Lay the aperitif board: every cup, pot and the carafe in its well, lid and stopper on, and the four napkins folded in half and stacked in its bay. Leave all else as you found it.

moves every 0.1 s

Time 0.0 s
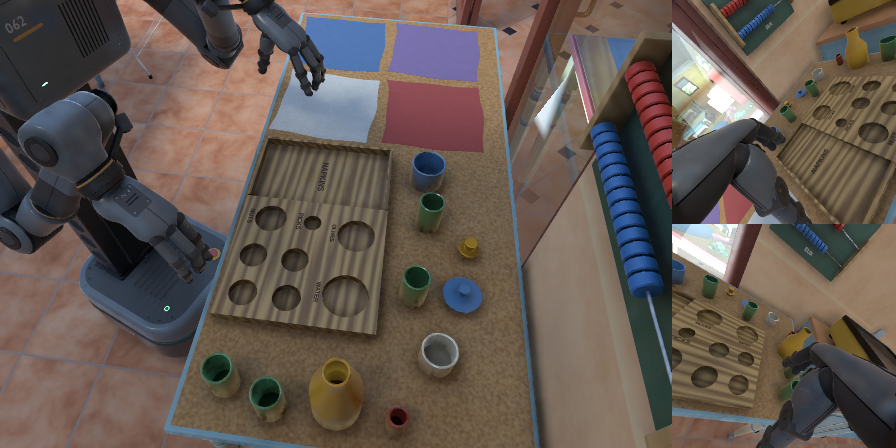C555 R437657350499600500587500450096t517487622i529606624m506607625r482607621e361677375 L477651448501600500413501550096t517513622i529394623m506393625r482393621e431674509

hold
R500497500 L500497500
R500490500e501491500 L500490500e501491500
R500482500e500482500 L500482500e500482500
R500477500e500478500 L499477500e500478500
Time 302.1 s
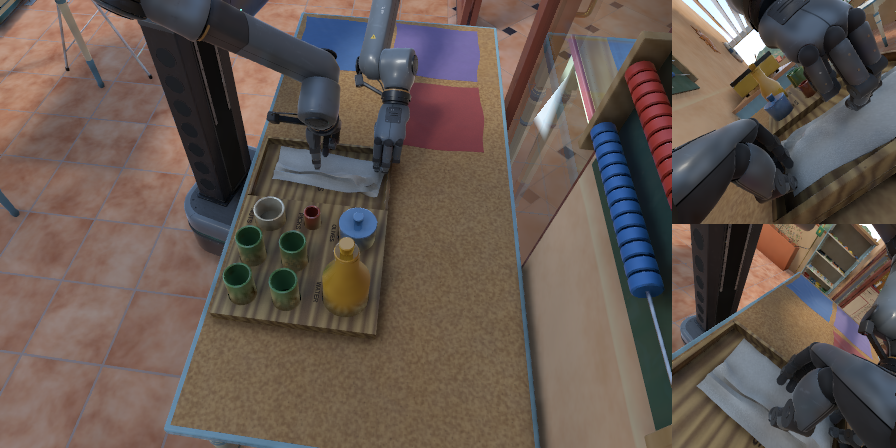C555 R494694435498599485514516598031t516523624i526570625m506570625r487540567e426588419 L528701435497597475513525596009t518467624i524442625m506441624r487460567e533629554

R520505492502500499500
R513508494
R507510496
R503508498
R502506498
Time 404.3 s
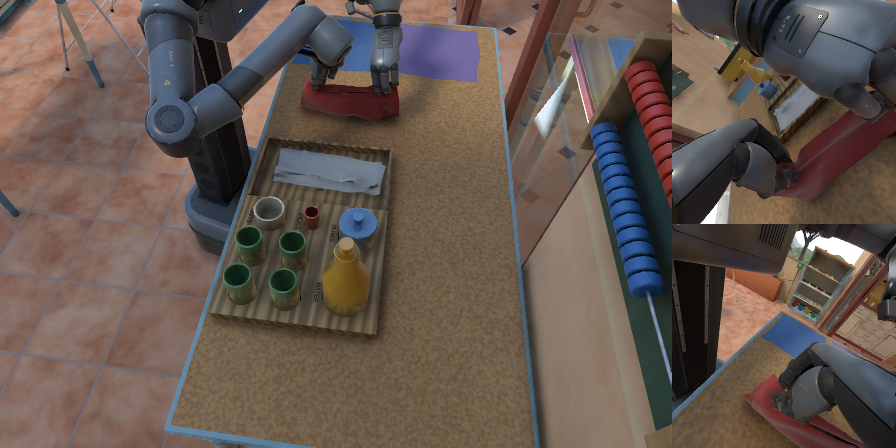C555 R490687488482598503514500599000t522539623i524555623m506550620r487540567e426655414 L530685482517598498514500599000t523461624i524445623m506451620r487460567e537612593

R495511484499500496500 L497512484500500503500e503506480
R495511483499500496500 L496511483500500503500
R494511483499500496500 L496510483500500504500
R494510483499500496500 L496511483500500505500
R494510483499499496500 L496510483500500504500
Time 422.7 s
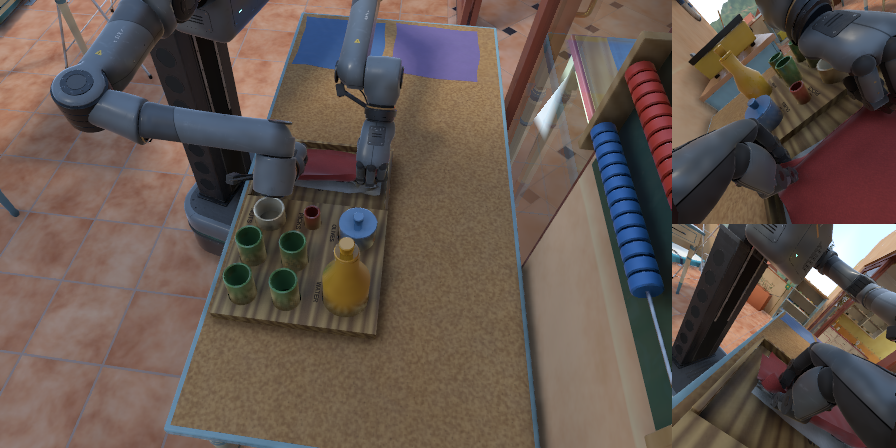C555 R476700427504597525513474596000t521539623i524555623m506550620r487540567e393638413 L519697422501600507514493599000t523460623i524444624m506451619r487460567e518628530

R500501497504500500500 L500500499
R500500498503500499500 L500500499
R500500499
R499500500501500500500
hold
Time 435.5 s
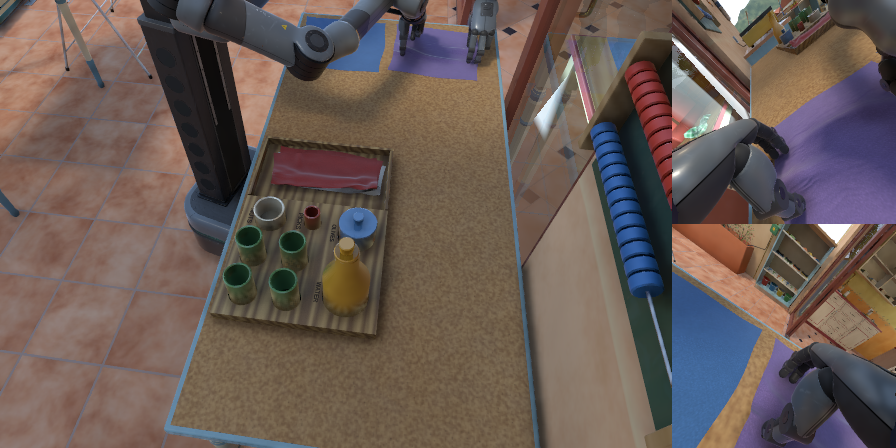C555 R555705561501600501530499595062t518507624i527584625m506587625r487540567e488655472 L601705551500600499508501600061t518491623i527416625m506412624r487460567e531632612

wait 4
Lt501498500i500503500m500503500
Lt502489500i499511500m500511500
hold
Lm500511500
Lm500508500
Lm500505500
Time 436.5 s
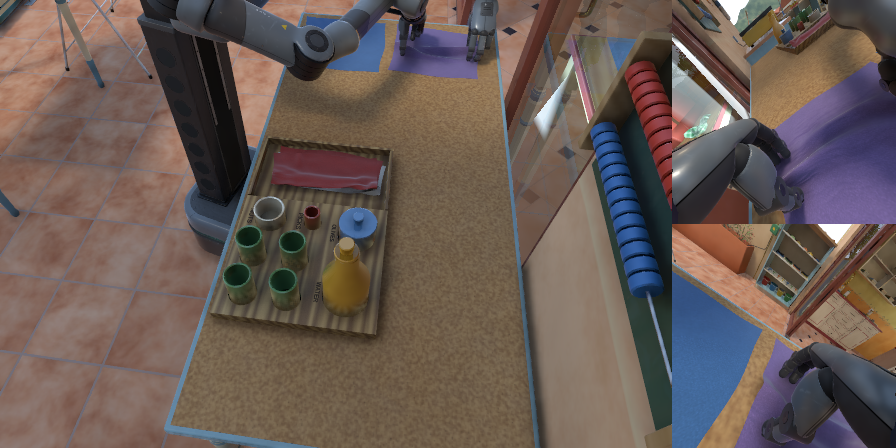C555 R555705561501600501530499595062t518507624i527584625m506587625r487540567e488655472 L601704551500600499508501600043t520484624i526425625m506424624r487460567e531632612

hold
hold
hold
Rt502513500i499489500m500488500
hold
Rm500488500
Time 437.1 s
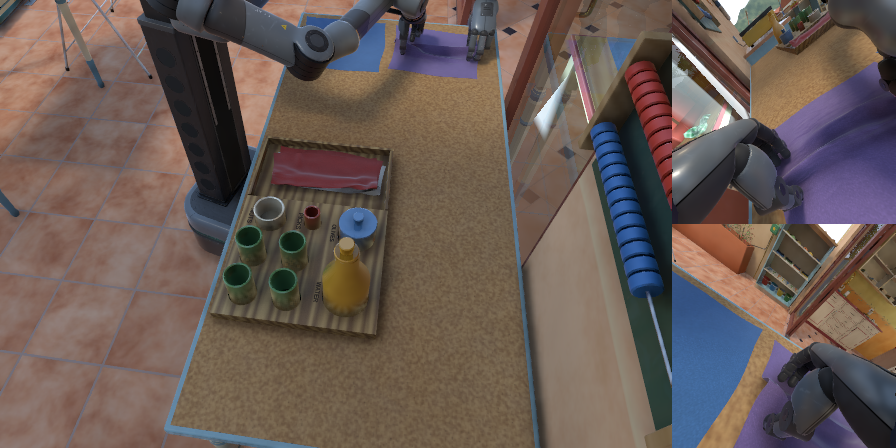C555 R554705560501600501530499595046t519514624i526574625m506579625r487540567e488654472 L601704551500600499508501600040t520482624i526425625m506426624r487460567e531632612

Rt501507500
hold
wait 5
L500503501501500500500
hold
hold
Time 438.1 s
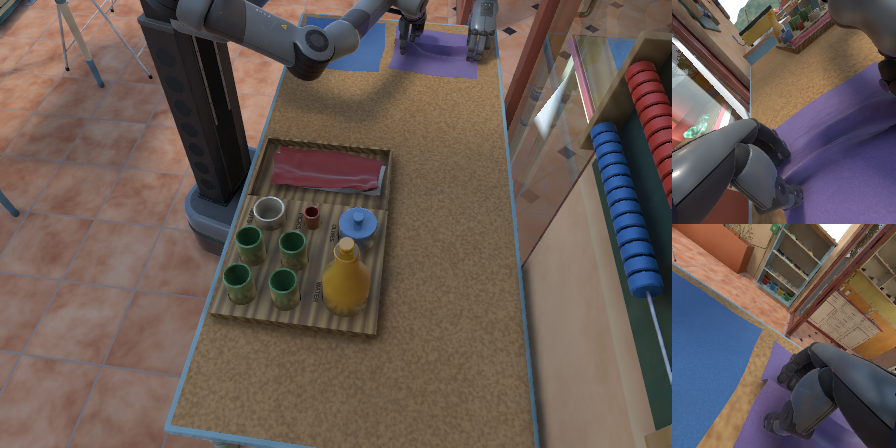C555 R554705560500600501530499595043t519515624i526573625m506575625r487540567e488654472 L601704551500600499508501600039t520482624i526425625m506427624r487460567e531632612

L501503502t500494500i499507500m500507500
Lt501487501i499508501m500509501
Lt501489500i499509500m500509500
Li499511499m500506500
hold
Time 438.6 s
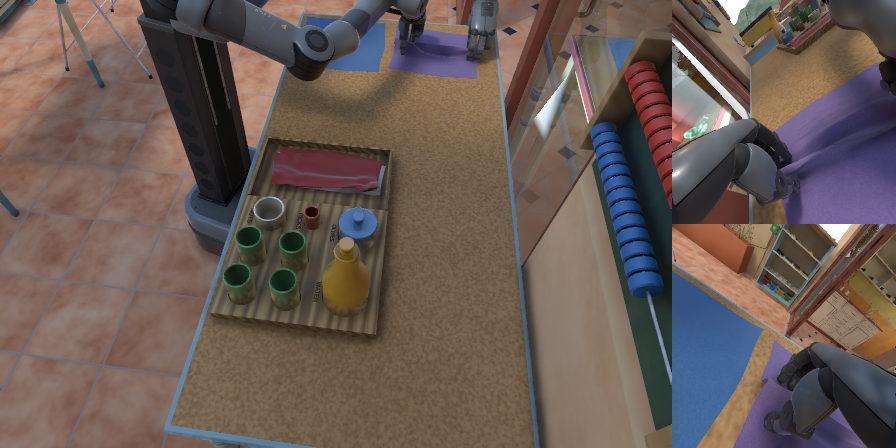C555 R554705560500600501530499595042t519515624i526573625m506575625r487540567e488654472 L601704550500600499508501600019t521470624i525431626m506437625r487460567e531632612

hold
hold
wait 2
Rt502516500i499492501m500490500
hold
Ri499490500m500490500
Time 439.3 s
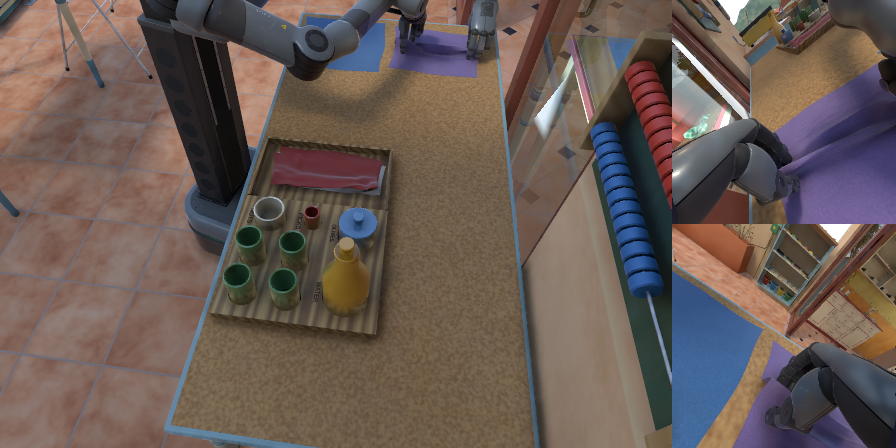C555 R554705560500600500530499595029t520522625i525568626m506566625r487540567e488654472 L601704550500600499508501600017t521469624i525434626m506438625r487460567e531632612

Rt502511499m500494499 L501504503
Rt502510499
R501505502500500500500t503517496
Rt504523494
hold
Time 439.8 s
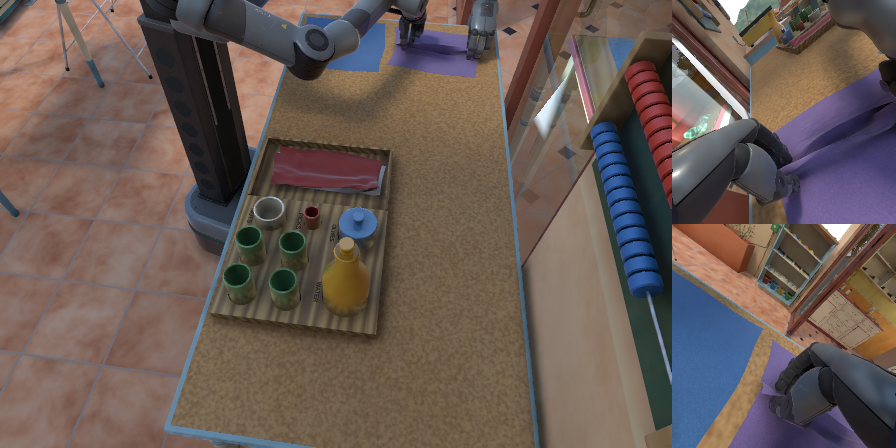C555 R554705560500600500530500595010t522534623i525561625m506561624r487540567e488654473 L601704550500600499508501600017t521469624i525434626m506438625r487460567e531632612

R500504501t500502499
Rt499491503i500503500
R500503500t498490503i500505500
Ri501506500
Ri500503500
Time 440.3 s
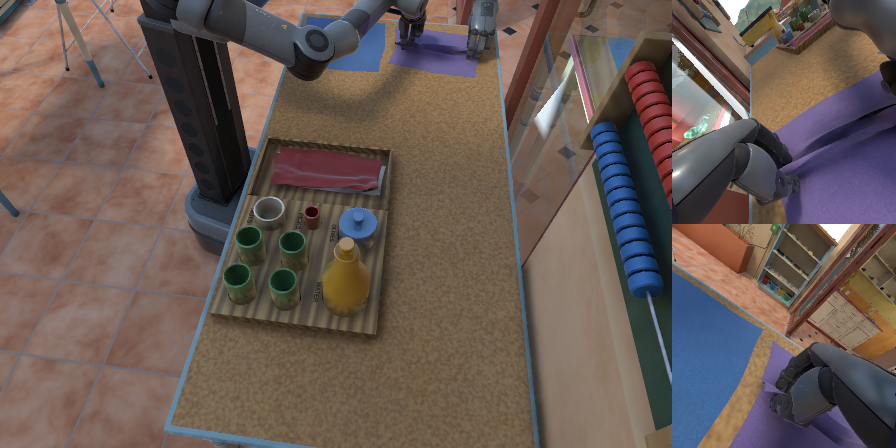C555 R554705561500600501530499595010t522536623i525564624m506561624r487540567e488654472 L601704550500600499508501600017t521469624i525434626m506438625r487460567e531632612

Ri500500501
Ri500498500
Rt500496501i500498500
Ri500498500 L501504503499500500500
L501504504498500500500
hold
Ri500498500
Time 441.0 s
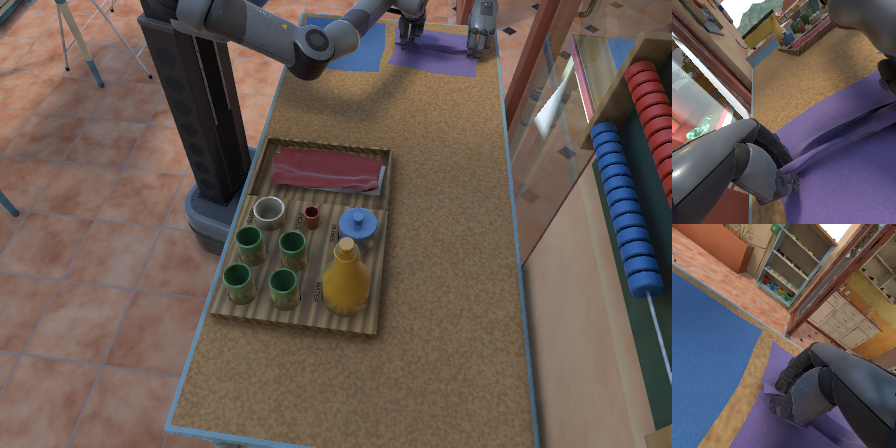C555 R554705561501600501530499595011t521534623i525562625m506561624r487540567e488654473 L601704551500600497508503600013t521467623i525437625m506438625r487460567e530633612

L500503501
hold
Lt501498501i500504500m500505500
Ri500498499
hold
Lt500498500i500502500
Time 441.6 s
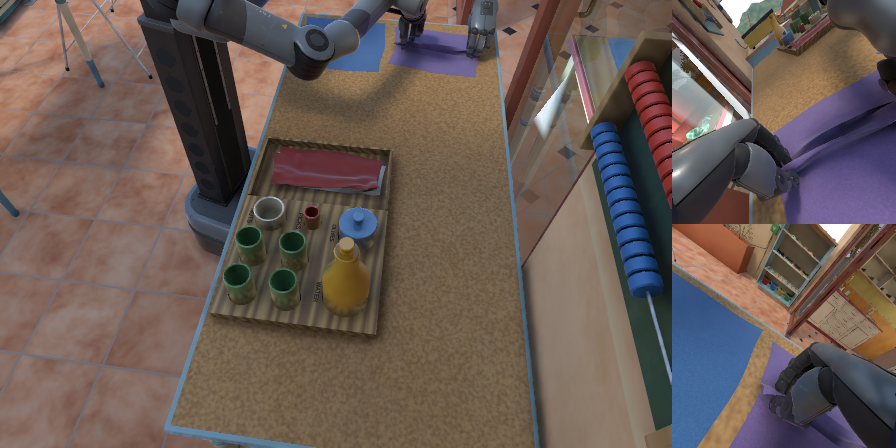C555 R554705561500600501530499595010t521534623i525560624m506561624r487540567e488654472 L602704551500600497508503600007t522465624i524442625m506442625r487460567e530633612

Ri500501500
Lt500498500
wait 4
R500501499 L500502499
R500500499 L500500499t500499499
R501499501 L500500498t500500499
R501499503
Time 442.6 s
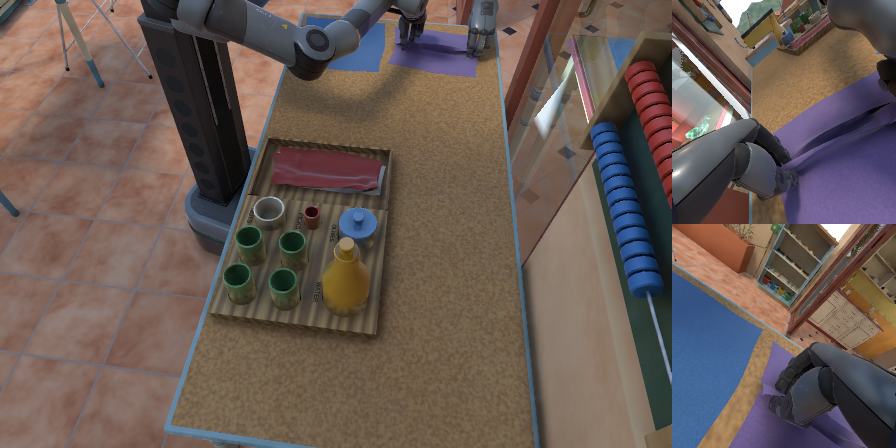C555 R555705561500600500530500595011t522533623i525561624m506561624r487540567e488654473 L602704551500600497508503600005t522464623i524443625m506443625r487460567e530632612

L500499498
Lt500501501
hold
hold
hold
Lt502491498i499506498m500506497
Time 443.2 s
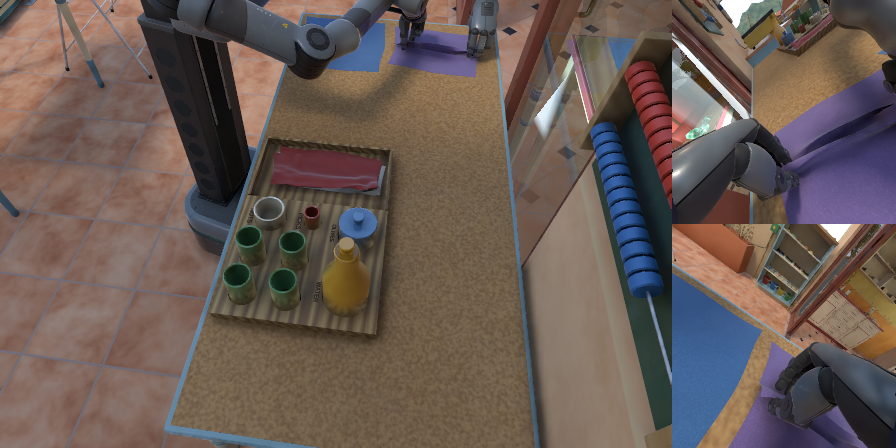C555 R555705561500600500530500595013t521532624i525561624m506561624r487540567e488654473 L602704550500600497508503600005t522465624i524443625m506443625r487460567e530632612

hold
Lm500505497
Li500504498m500503497
hold
Lm500502498
Li500506498
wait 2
Rt501508499i500494498m500494497 Li500505498
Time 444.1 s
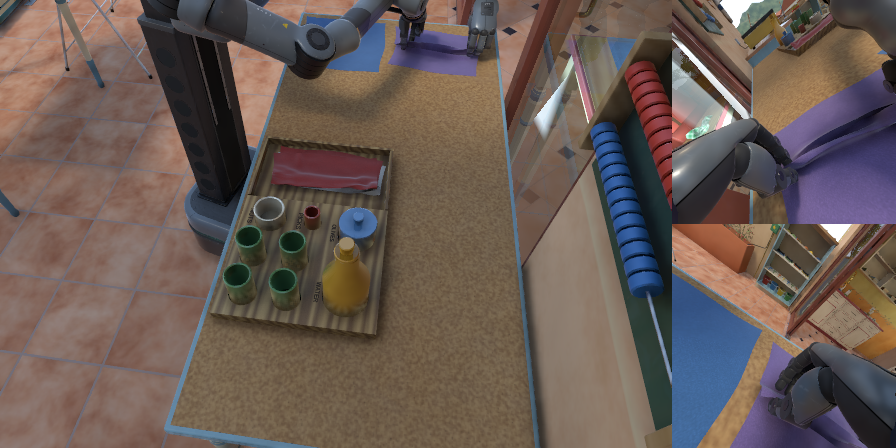C555 R555705561500600500530500595013t521532624i525561624m506561624r487540567e488654473 L602704550500600497508503600000t523461624i524445624m506451619r487460567e530632612

hold
Rt501509499m500494498
Rt501506499i500496499m500495498
Ri500496499m500495498
Rm500495498
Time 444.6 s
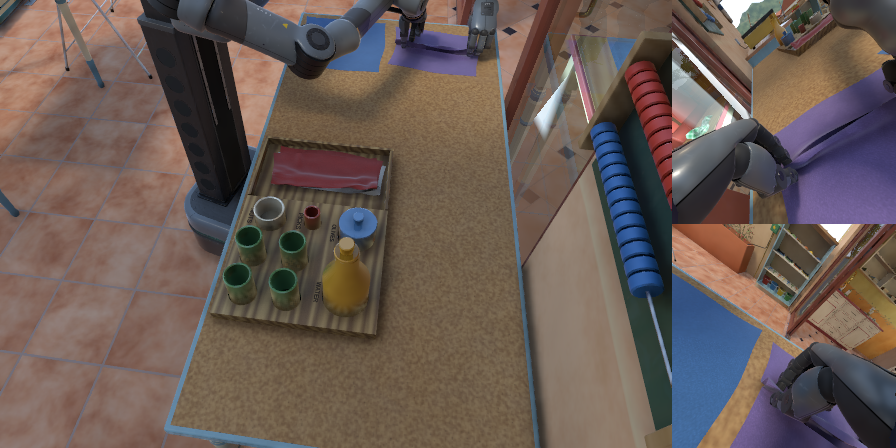C555 R555705561500600500530500595000t523540623i524556623m506553621r487540567e488654473 L602704550500600497508503600000t523461624i524445624m506451619r487460567e530632612

Ri500495499
hold
Ri500495498
Ri499494498
hold
hold
Ri499494497
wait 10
R500498500 L499498500e501495500
R500496500 L499496500
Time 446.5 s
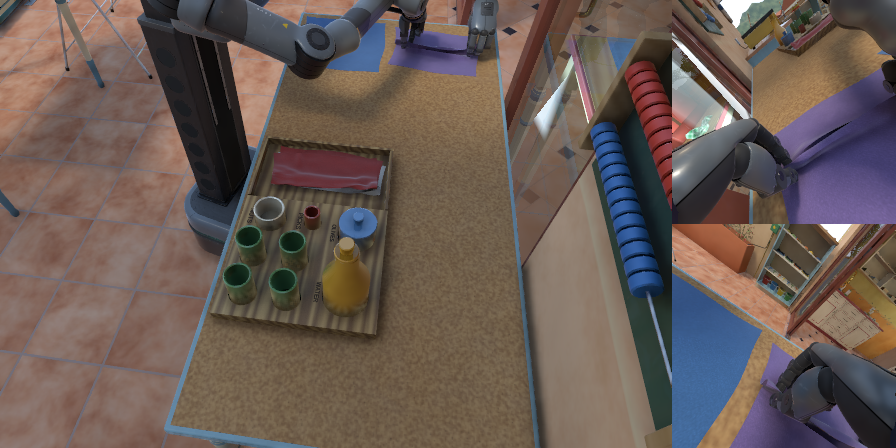C555 R555705561500600500530500595000t523538624i524554623m506550620r487540567e488654473 L601704550500600497508503600000t523461624i524445624m506451619r487460567e530632612

R500493500500499501500 L500492500501500499500
R500490500500498502500 L500490500501501499500
R500487499500498502500 L500486500501502498500
R500484499501498503500 L499482499501502497500
R500480498501497504500 L499479499501502496500
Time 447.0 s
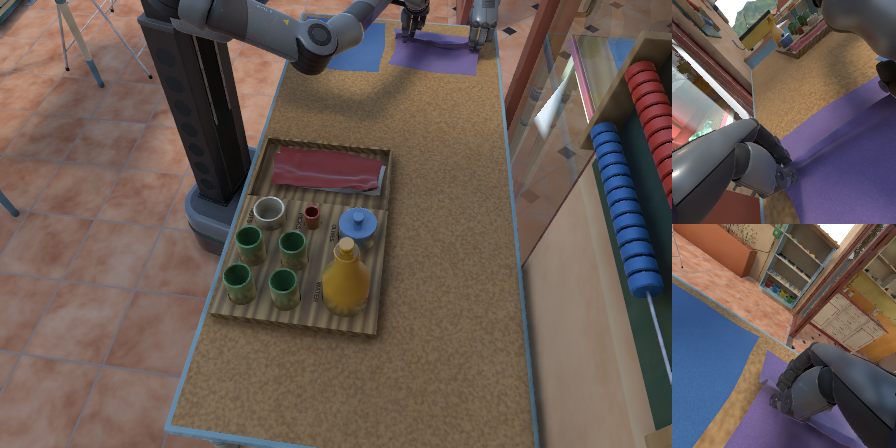C555 R555700561498600500528500596000t523538624i524554623m506550620r487540567e490651474 L601699551502600499510501600000t523461624i524445624m506451619r487460567e530628614

R500477497501496505500 L499477499500502495500
R500477496501497506500 L498476499499501495500
R500476495501497506500 L498475499499501495500
R499476493501496506500 L497475497499501495500
R498477491501496506500 L496476495499501495500
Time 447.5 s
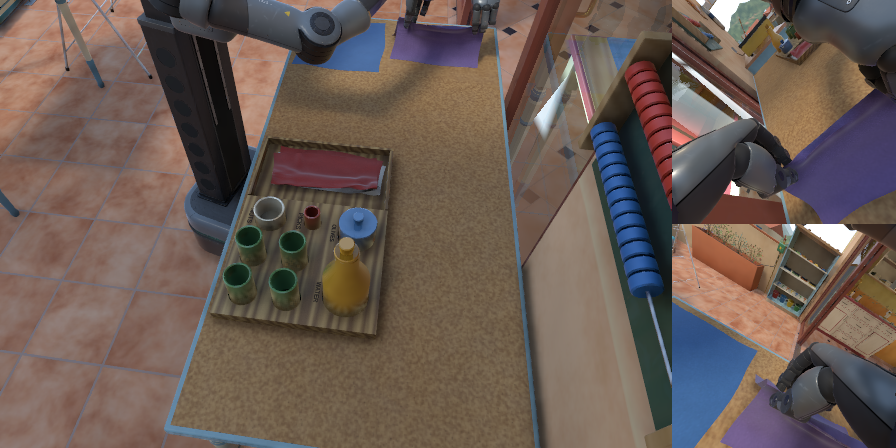C555 R554687559488599502521500598000t523538624i524554623m506550620r487540567e492645475 L601686550512599498513501599000t523461624i524445624m506451619r487460567e527622620

R497478490501497505500 L495478493500501495500e494485507
R496478489501497504500 L495479492500501496500
R493480487501497504500 L494480490499500497500
R492483485500498504500 L491482488499500497500
R490487483500498503500 L489486484500500497500
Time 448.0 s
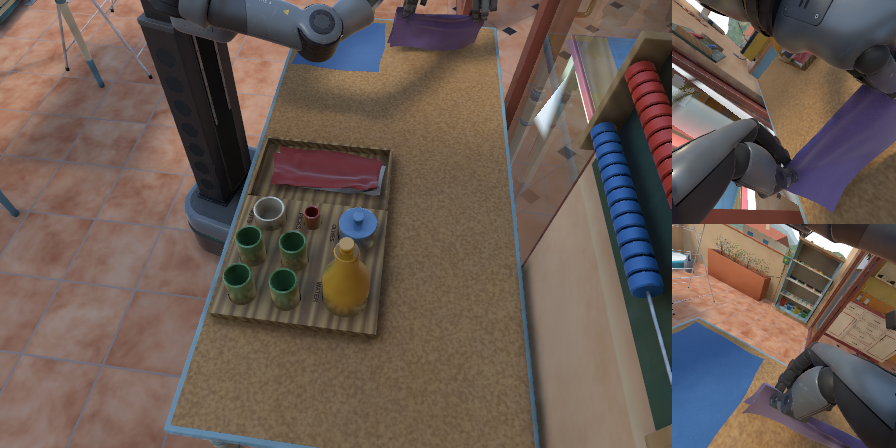C555 R551675553480598503515500599000t523538624i524554623m506550620r487540567e493642471 L598674546520598497513501599000t523461624i524445624m506451619r487460567e524616623

R487491481 L487490481
R486494479e494503475 L487493480
R486495479 L487495479
R487496480500500501500 L487496480
R488496482 L487496483
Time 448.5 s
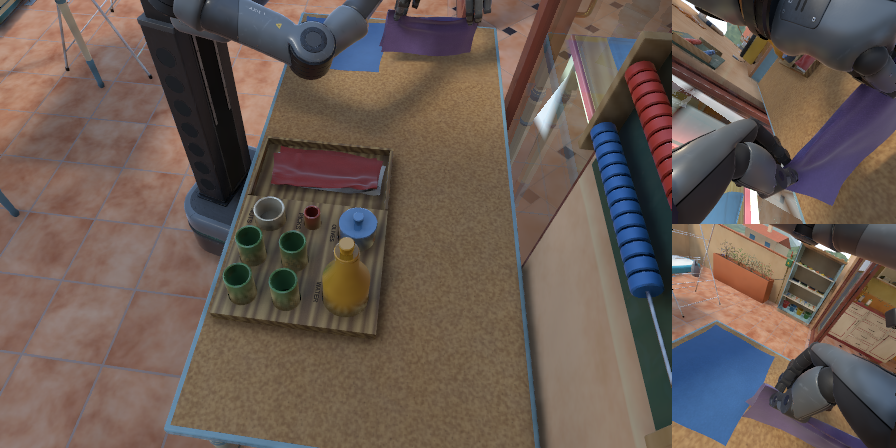C555 R544671541478598503514500599000t523538624i524554623m506550620r487540567e489644458 L590669534522598497514500599000t523461624i524445624m506451619r487460567e525614623

R489497485 L489496485
R491497488 L492497488
R494498492 L494499492
R497499495 L496499495
hold
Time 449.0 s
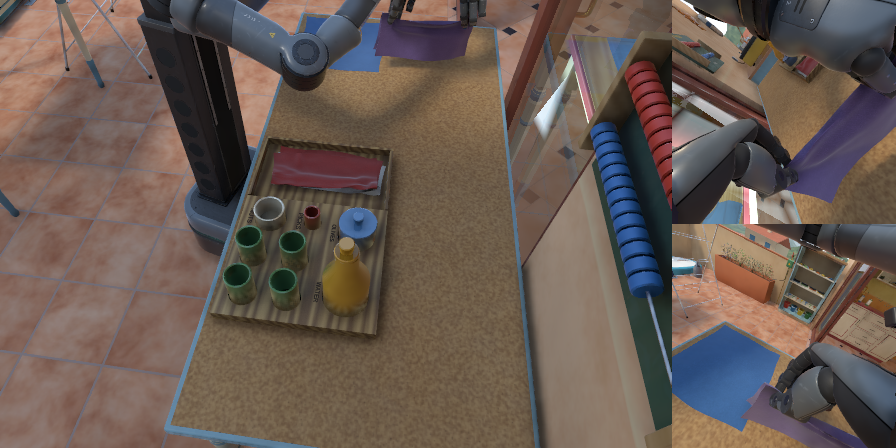C555 R540670536478597503514500599000t523538624i524554623m506550620r487540567e486646452 L586668529522598497514500599000t523461624i524445624m506451619r487460567e525614622

hold
L500500500
hold
hold
hold
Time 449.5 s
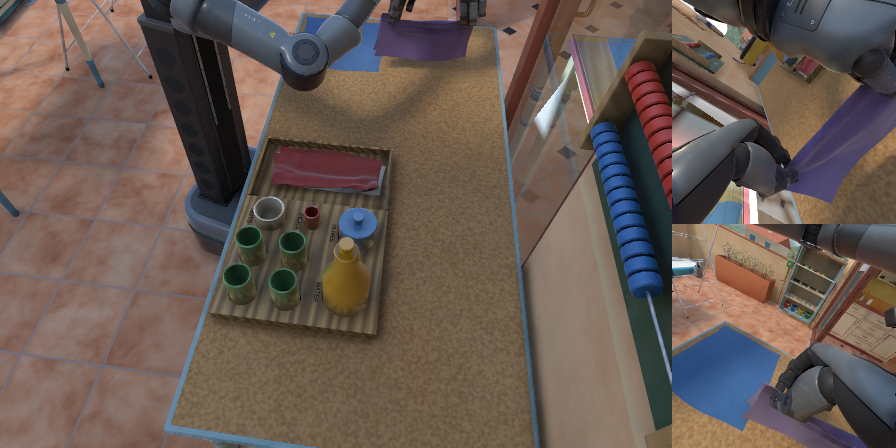C555 R540670535478597503514500599000t523538624i524554623m506550620r487540567e486646452 L586668528522598497514500599000t523461624i524445624m506451619r487460567e525614622

hold
hold
hold
hold
hold
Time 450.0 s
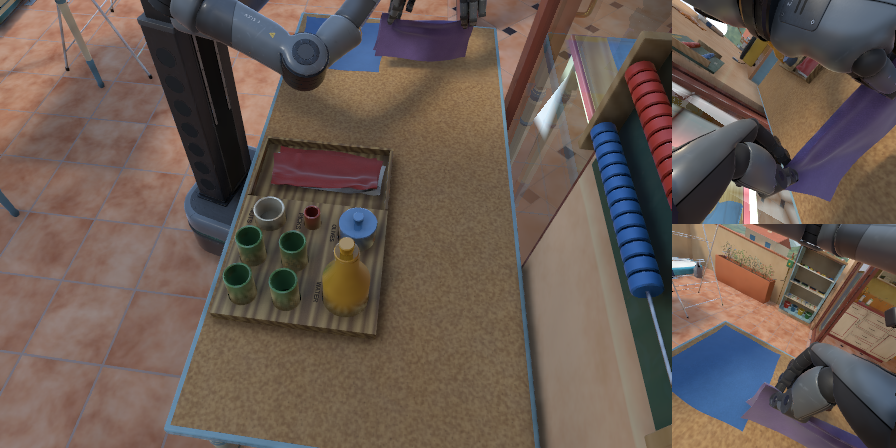C555 R540670535478597503514500599000t523538624i524554623m506550620r487540567e486646452 L586668528522598497514500599000t523461624i524445624m506451619r487460567e525614622

hold
hold
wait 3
R497500497 L498500497
R494499493 L495500493
R491499488 L490499488
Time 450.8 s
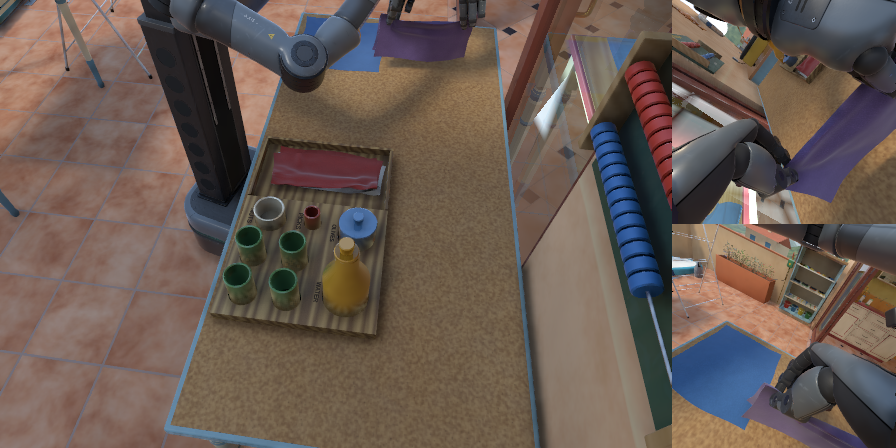C555 R539670534478597503514500599000t523538624i524554623m506550620r487540567e485646450 L585668527522598497514500599000t523461624i524445624m506451619r487460567e526614621

R487499484 L487498484
R483499480 L483498479e502495496
R479499476 L479499475
R477498473 L477499473
R477498472501500501500 L477499472
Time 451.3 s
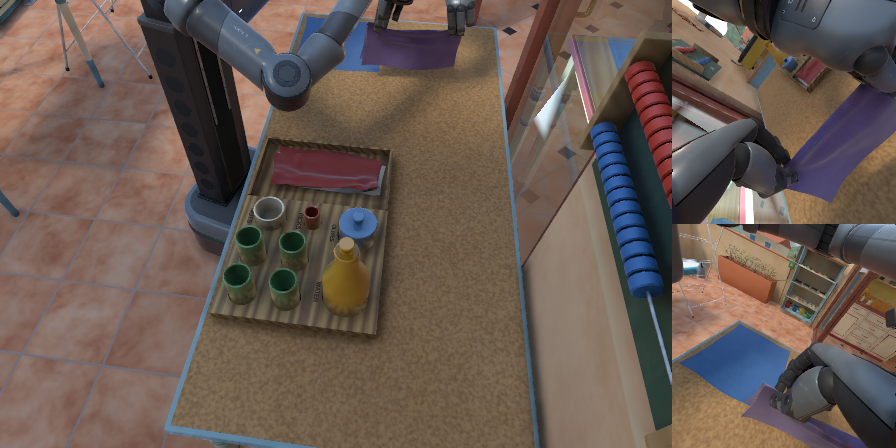C555 R529669522478598503514500599000t523538624i524554623m506550620r487540567e477650439 L575668516522598497514500599000t523461624i524445624m506451619r487460567e527613618

R477499473 L477498473
R477499473 L477499472
R477498473 L477499472499500499500
R477498473 L477499472
R477499472 L476498472e508500483
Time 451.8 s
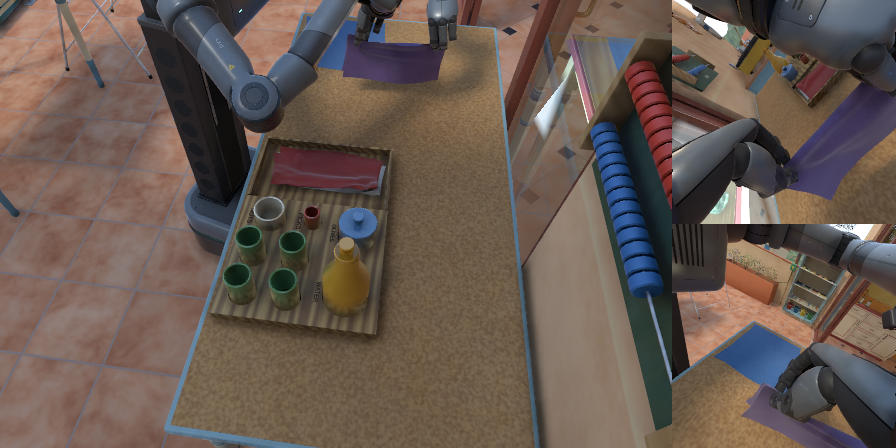C555 R516668508478597504514500599000t523538624i524554623m506550620r487540567e463652427 L563667500522597496513500599000t523461624i524445624m506451619r487460567e531615611

R477499472 L476498472e508499482
R477498472 L477499472e508501480
R478498472 L478499472
R479499471 L479499471
R480499470 L480499470
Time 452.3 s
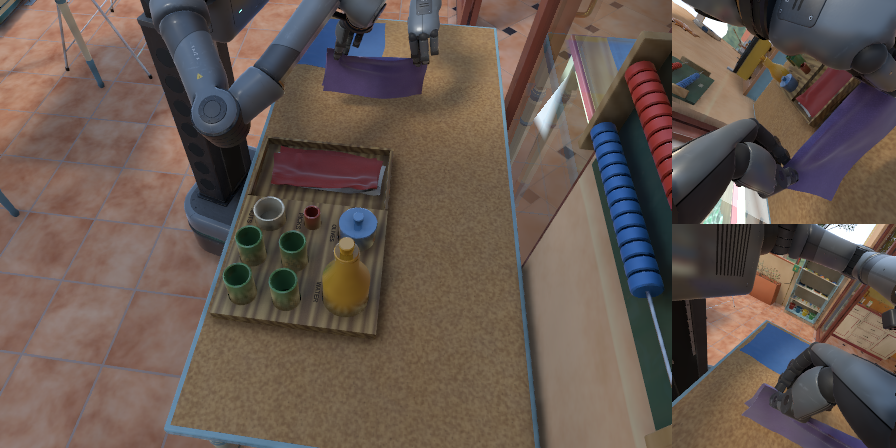C555 R504668492478598503514500599000t523538624i524554623m506550620r487540567e447652417 L550666485523597496513501599000t523461624i524445624m506451619r487460567e536615600

R481500469 L481500470
R482500469 L482499469
R483499469 L482499468
R483499468 L482500469e503500469
R483500468 L483500469e501497467
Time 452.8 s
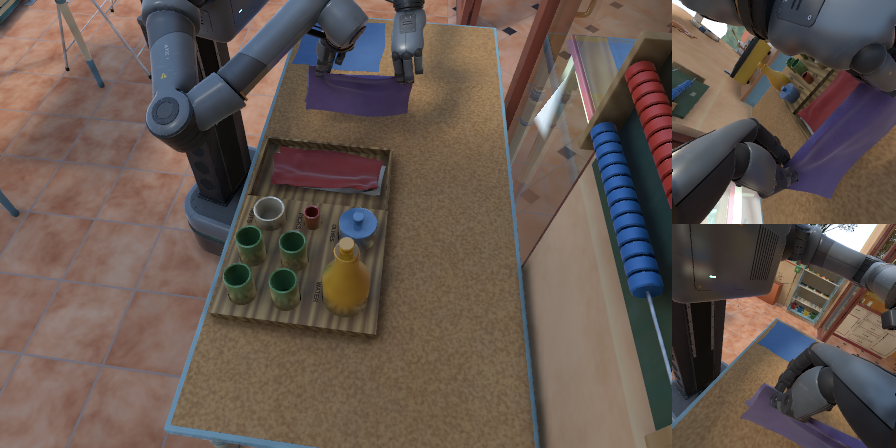C555 R495667477478598503514500599000t523538624i524554623m506550620r487540567e429648411 L541666470522597497513500599000t523461624i524445624m506451619r487460567e539617583

R483500469 L483499468e500500468
R483500469 L483499468
R483499468 L483499469
R483500468500500501500 L483500469
R484500468 L484499468
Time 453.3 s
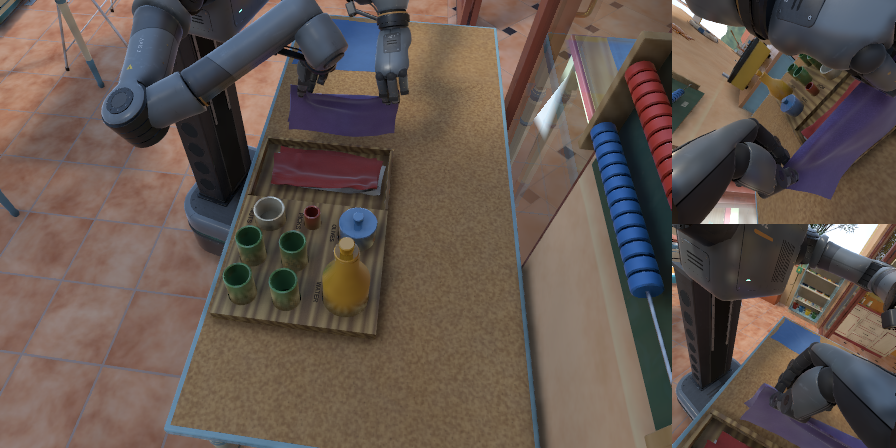C555 R485667459478598503514500599000t523538624i524554623m506550620r487540567e412643410 L532666452522597497513500599000t523461624i524445624m506451619r487460567e537618565

R485500467 L485500467
R487500466 L487500467
R489501465 L489500466e487496466
R491501465e487491501 L491500466e484496467
R492501465e488480499 L492500465
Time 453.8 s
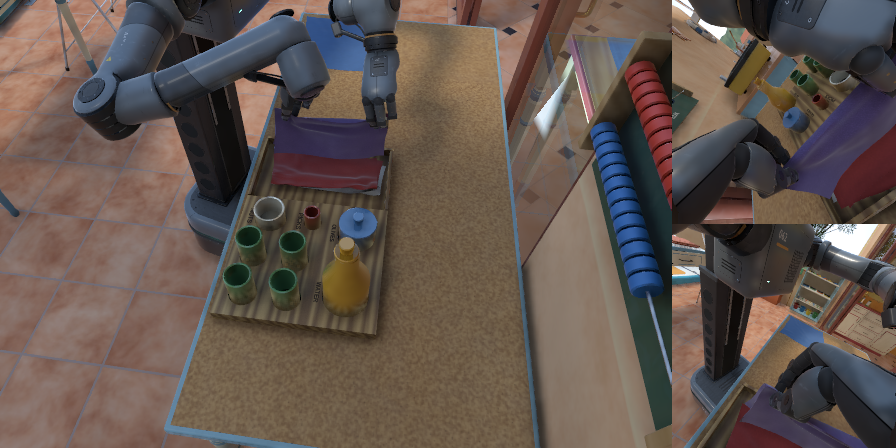C555 R477667439478597504514499599000t523538624i524554623m506550620r487540567e402639411 L524666432522597497513500599000t523461624i524445624m506451619r487460567e531617547

R492501465e490479499 L493500465
R492502466e492485500 L493501466
R493504467e494483500 L493502467
R494506470e498485499 L494506470
R495507474e500493499 L496507474
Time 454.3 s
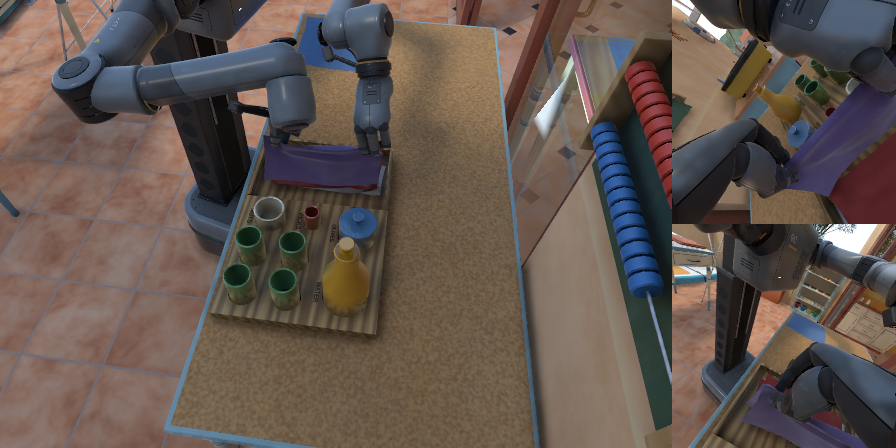C555 R473669422478597504514499599000t523538624i524554623m506550620r487540567e399629410 L520667415522598497514500599000t523461624i524445624m506451619r487460567e518618529

R497508480e500495499 L497507480e478503478
R498507485e500489499 L498506485e481495484
R498505490 L499505490e487494490
R499503494 L500504494e491497494
hold
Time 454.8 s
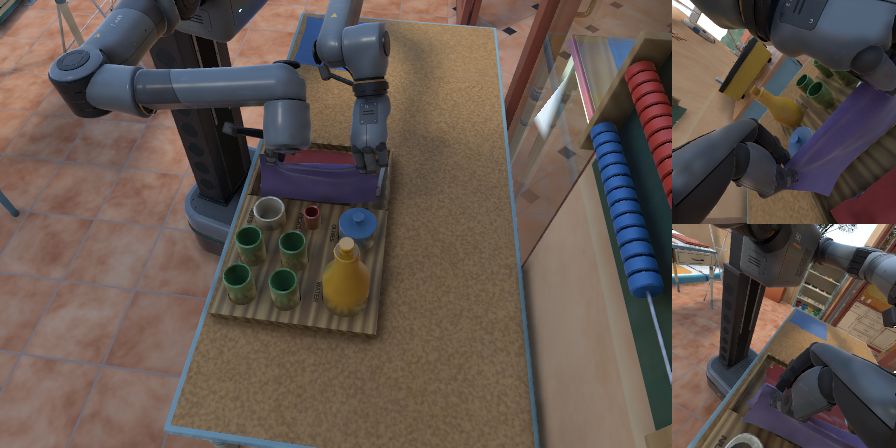C555 R472672413477597504513500599000t523538624i524554623m506550620r487540567e399627410 L518671406522598497513500599000t523461624i524445624m506451619r487460567e509618521

L500500500500500499500
L500499500
hold
hold
hold
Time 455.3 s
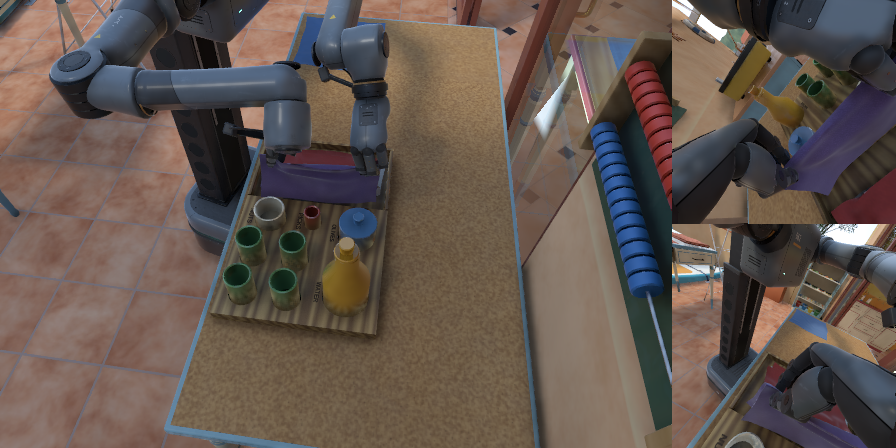C555 R472673413477597503513500599000t523538624i524554623m506550620r487540567e399627410 L518671406523597497513500599000t523461624i524445624m506451619r487460567e508618521

hold
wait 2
R500502502 L501501503
R501504505 L502503506e507496505
R502507511500501500500 L503506510501500501500e510495510
R503508516 L503507515
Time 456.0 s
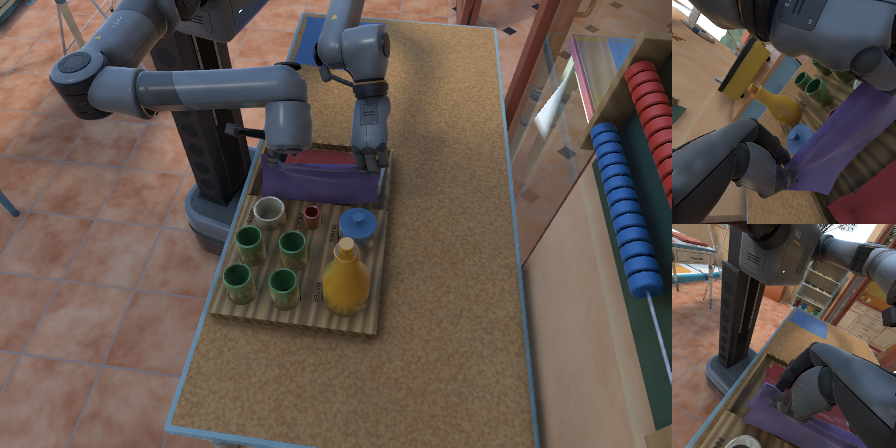C555 R472674415477597503514500599000t523538624i524554623m506550620r487540567e399627410 L519673408522597497514500599000t523461624i524445624m506451619r487460567e511616523

R503507519500500499500 L503507519
R503506521 L503507521
R503507521500500499500 L503508522500500501500
R503508521 L503508521
R502508520500500498500 L503509520500500502500
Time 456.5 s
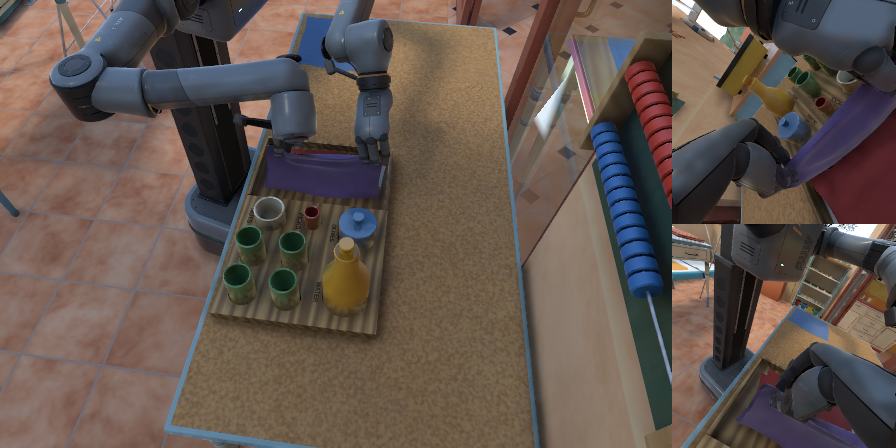C555 R474679426478598503514500599000t523538624i524554623m506550620r487540567e398629411 L521677419522598497513500599000t523461624i524445624m506451619r487460567e522616533

R502509520500500497500 L503510520501500503500
R502510519500500497500 L503510519501500503500
R502511519499500497500 L503511519501500503500e510500515
R501512518499500496500 L503513518501500504500
R501512517500500495500 L503513517501500505500
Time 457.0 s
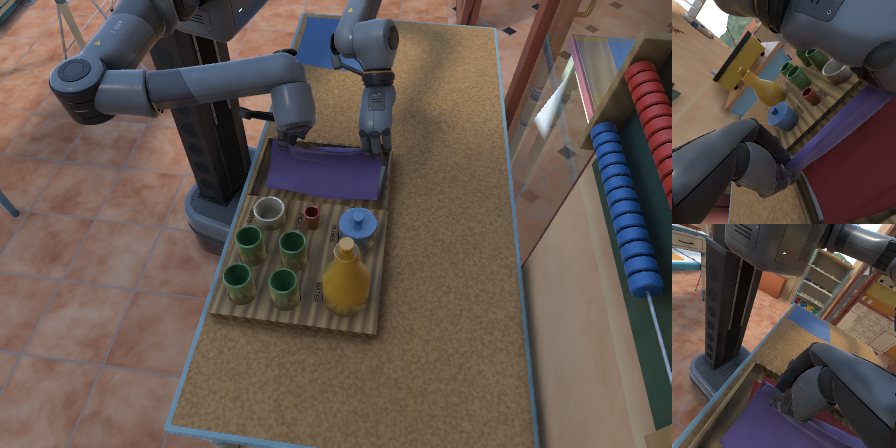C555 R476685436484599502514501599000t523538624i524554623m506550620r487540567e396632412 L523683429516599498513500599000t523461624i524445624m506451619r487460567e528617542

R501513517500500495500 L503514517501500505500
R501514517499500495500e494502502 L503515516501500505500
R501515516499500494500e494503503 L503516515501500506500i500505498
R501515514500500494500e494504503 L503516514501501506500
R501514512500500495500e495506503 L502515512500500505500
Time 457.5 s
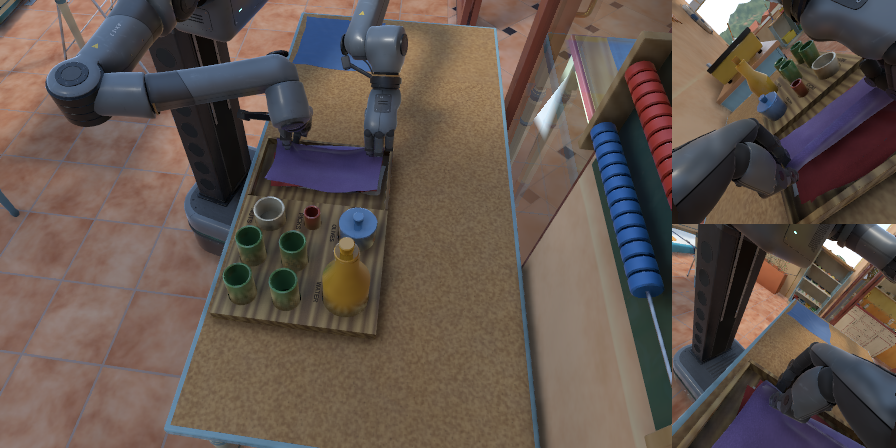C555 R477692444493600501514500599000t523538624i524554623m506550620r487540567e393634413 L524690437507600499514500599000t523461624i524445624m506451619r487460567e532622549

R501511510499500496500e496505502 L501513510500500504500
R500508507500500497500 L502508507
R499505504500500498500 L501505504501500501500
R500502501 L500502502501500501500
hold
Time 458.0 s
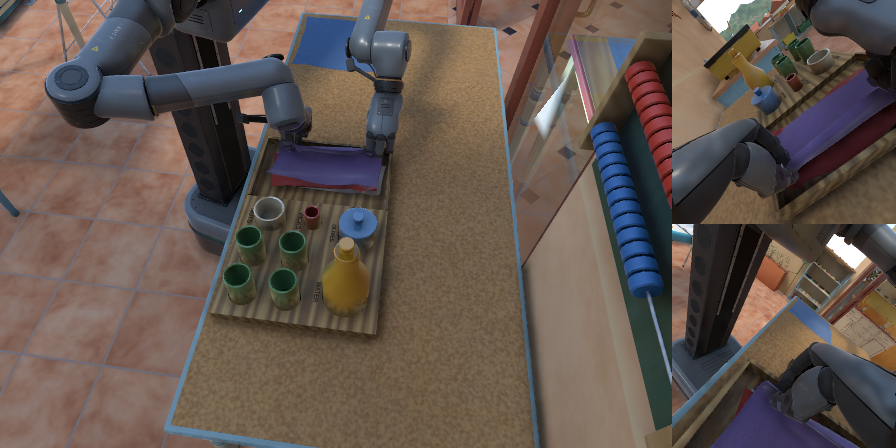C555 R477697448499600500514500599000t523538624i524554623m506550620r487540567e391636414 L524696441502600500514500599000t523461624i524445624m506451619r487460567e533624551

hold
hold
R500500501 L500500500499500500500
L500500500498500500500
R500500500499500500500 L500500501496500501500
R500500500498500500500 L500500501494500501500
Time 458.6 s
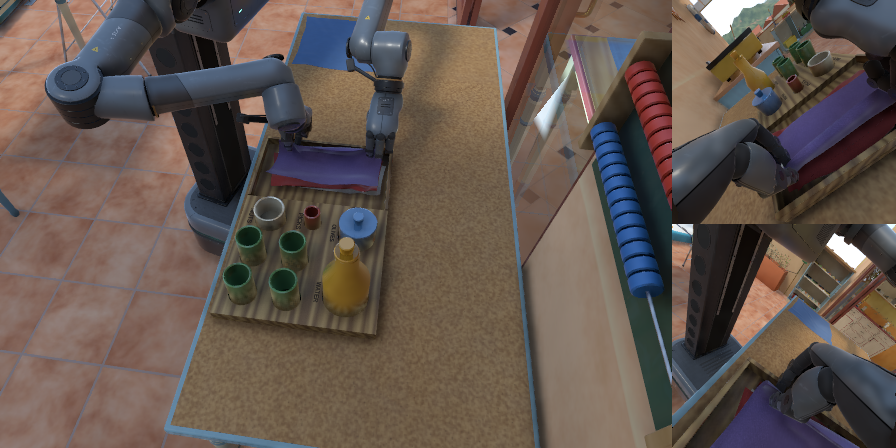C555 R477697448499600500514500599000t523538624i524554623m506550620r487540567e392636414 L524696441501600497514503599000t523461624i524445624m506451619r487460567e533625553

R500501501498500500500 L501500502492500501500
R500501501498500500500 L500501502491500502500
R501500501498500500500 L501501502491500502500
R501500501498500500500 L500501502491500502500
R500500501498500499500 L501501501491500501500
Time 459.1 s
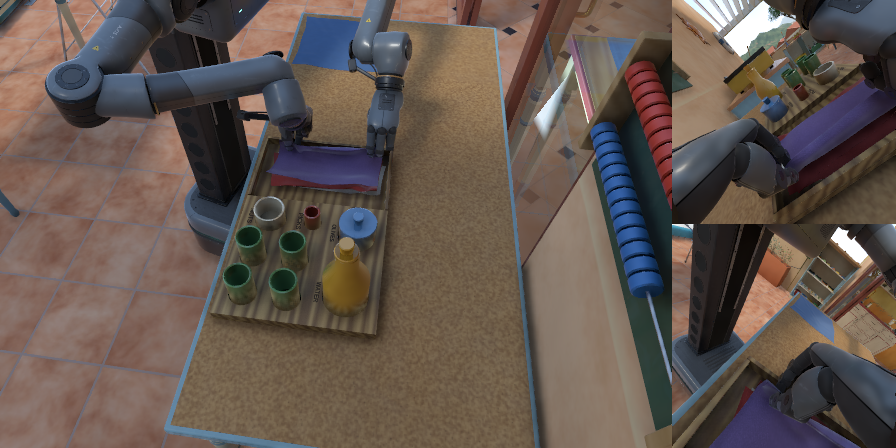C555 R477697448498600496514504599000t523538624i524554623m506550620r487540567e392635413 L525696441498598481514519597000t523461624i524445623m506451619r487460567e535631561

R500500500498500499500 L500501501492500501500
R500500500498500500500 L500501501493500501500i500505498
R500501501 L501501501495500501500
L500501501497500501500
R500500500 L500500500498500501500
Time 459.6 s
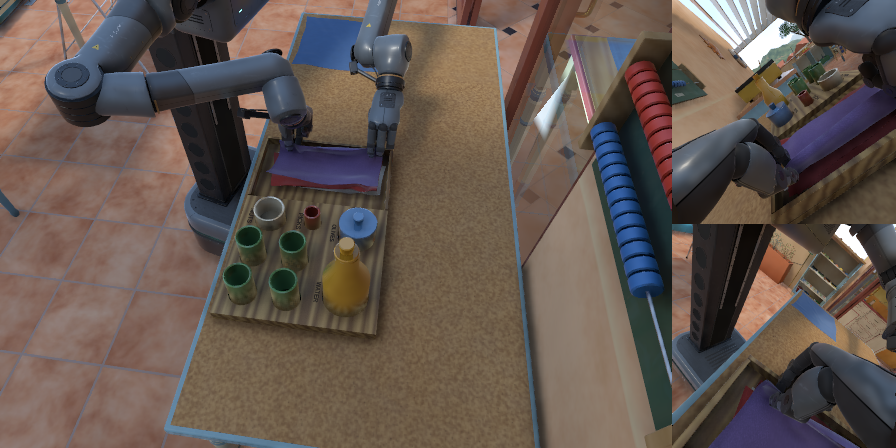C555 R477698448499600493514507599000t523538624i524554623m506550620r487540567e392634413 L525696441496595470513530595000t523461624i524446623m506451619r487460567e535637565

L500500500
L500500500499500500500
hold
hold
hold
Lt499506500
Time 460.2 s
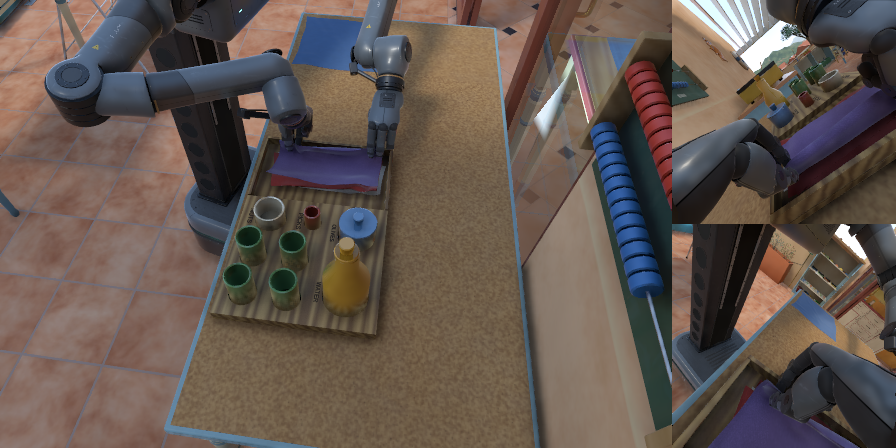C555 R477697448499600494514507599000t523538624i524554623m506550620r487540567e392634413 L525696441496595469513531594000t523461624i524446623m506451619r487460567e535638566

hold
Lt499507500i500505498
Lt498508500i500503498
Lt498508500
hold
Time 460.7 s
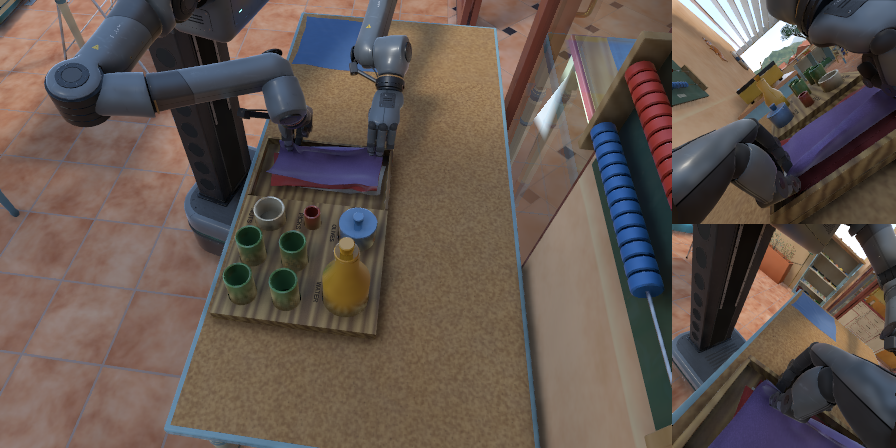C555 R477697448499600494514507599000t523538624i524554623m506550620r487540567e392634413 L525696441496595469513531594003t521471624i524451621m506451619r487460567e535638566

hold
hold
hold
Ri500504500m500505502
Ri500503500m500505501
Ri500504500m500505501
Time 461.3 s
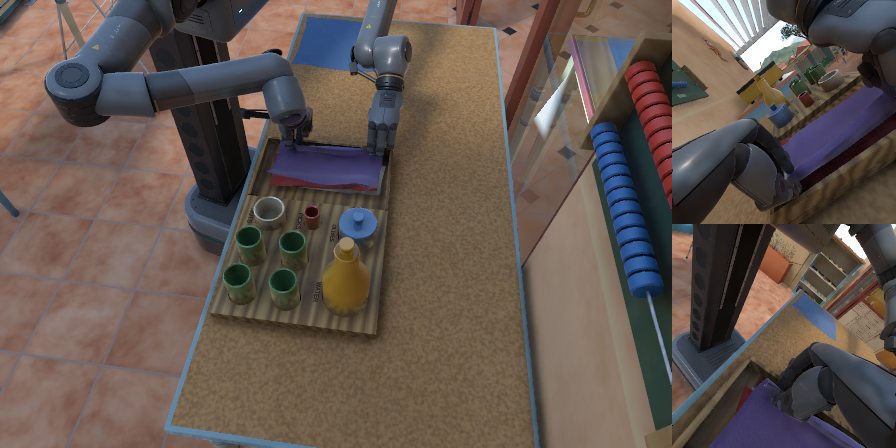C555 R477697448499600494514507599000t523541623i525558623m506554621r487540567e392634413 L525696441496595469513531594007t520475624i524452620m506451619r487460567e535638566

Ri500505501m500505501
Ri500505501m500505502
Ri501506501m500505501
Ri500505501m500505502
Ri500505501m500505501
